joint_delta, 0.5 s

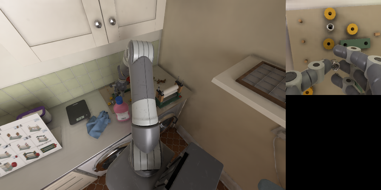R joints 46 46 17 96 -7 43 -27, 595 -266 86, 18 19 -97, 92 -38 10, 11, tips 0 -15 175, 30 8 176, 0 20 179, -30 7 176. Torso joints 906. Base. Head -49 49. Camera -9 99 861, 43 -49 -76, -75 -66 0

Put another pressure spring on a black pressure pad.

R515498499491497522488489t500498501i500504502m500495499r500504502 B500500500 E501500
